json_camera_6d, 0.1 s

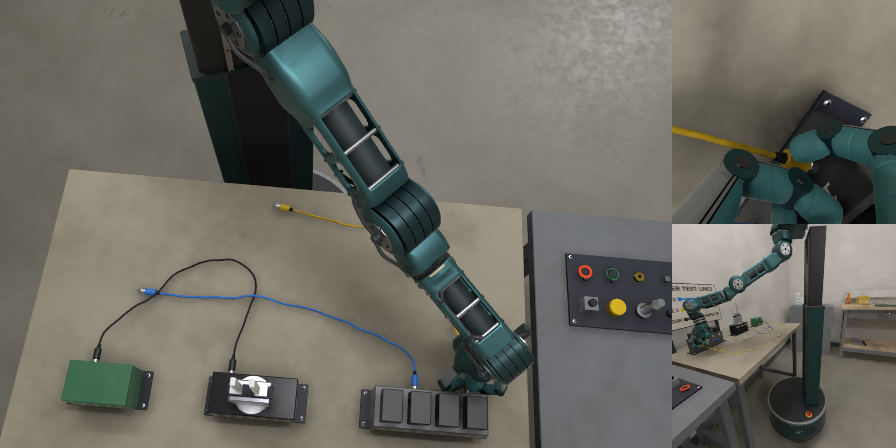R 239 294 1150, -7 65 76, -5 76 -65, 20, tips 0 27 103, 12 7 134, -11 7 135. Base. Camera 2020, 4 -36 -93
{"arm": {"position": [0.239, 0.294, 1.150], "rotation": [0.996, 0.089, 0.022, -0.054, 0.758, -0.650], "gripper": 0.020, "thumb": [0.000, 0.027, 0.103], "index": [0.012, 0.007, 0.134], "middle": [-0.011, 0.007, 0.135]}, "base": [0.000, 0.000, 0.000]}

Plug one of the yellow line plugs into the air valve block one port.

{"arm": {"position": [0.240, 0.291, 1.151], "rotation": [0.996, 0.090, 0.019, -0.056, 0.758, -0.650], "gripper": 0.004, "thumb": [0.000, 0.028, 0.103], "index": [0.003, 0.002, 0.128], "middle": [-0.003, 0.002, 0.129]}, "base": [0.000, 0.000, 0.000]}
